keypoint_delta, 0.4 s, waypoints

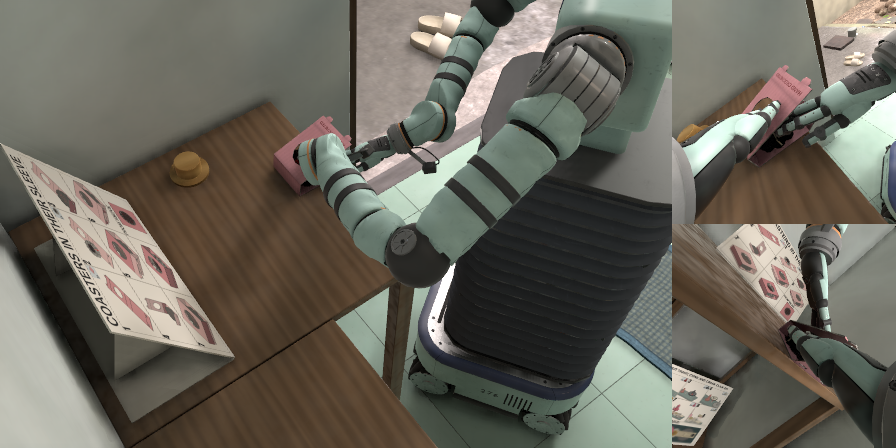R 11 1130 948, -43 90 -9, -88 -44 -19, 26, tips 47 87 63, 22 121 81, 3 129 85. L -33 1079 890, 29 96 3, 56 -14 -82, 26, tips 48 -87 62, 22 -121 81, 4 -130 84. Base. Camera 1906, -2 80 59, 100 2 0

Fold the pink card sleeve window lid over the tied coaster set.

R522489521499498500507503501t500500500i500499500m501498502 L501502503491502496498502489t498500500i500500500m499501502 B500500500
